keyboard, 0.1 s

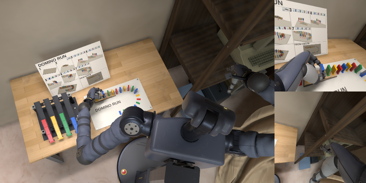R 513 884 447, 0 100 0, 19 0 98, 96, tips 15 -12 123, 21 106 124, 4 106 125, -13 107 122, -28 104 102. L -107 1399 564, 64 72 26, 41 -3 -91, 10, tips 15 -28 124, 15 -63 126, 7 -45 63, -10 -42 56, -22 -41 51. Base. Camera 1470, 8 92 39, 100 -9 0

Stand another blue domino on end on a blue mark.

L> x10
